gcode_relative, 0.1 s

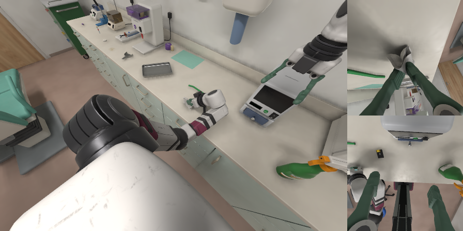R 556 0 302, 0 0 -100, -21 -98 0, 100. L 482 297 42, 10 65 -75, -99 15 0, 3. Camera 100 50 580, 38 39 -84, 71 -70 0

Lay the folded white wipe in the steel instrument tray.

T2 G91 G1 X-0.6 Y1.2 Z9.5 A0.0 B0.0 C0.0 S6.1
